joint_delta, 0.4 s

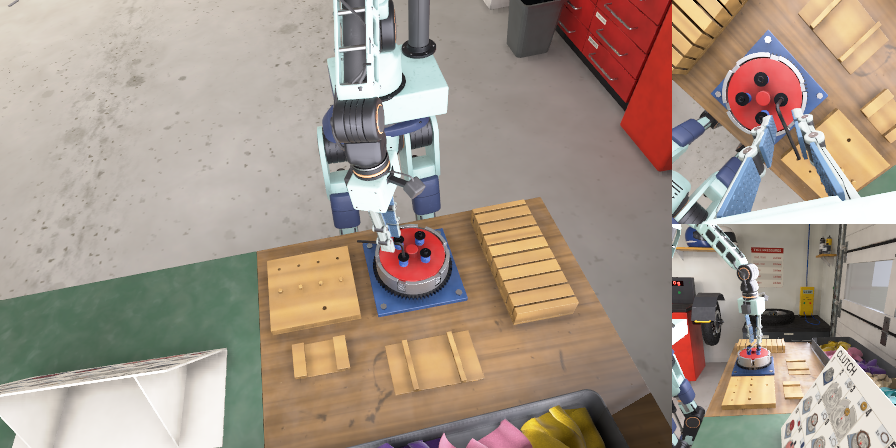R joints 10 22 -2 114 12 42 -82, 471 -54 161, 7 11 -99, 88 -48 0, 26. Torso joints 430. Base. Camera 1023 -134 903, -63 -2 -77, 13 98 -13

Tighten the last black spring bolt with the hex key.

R508511509491497502468500 B500500500
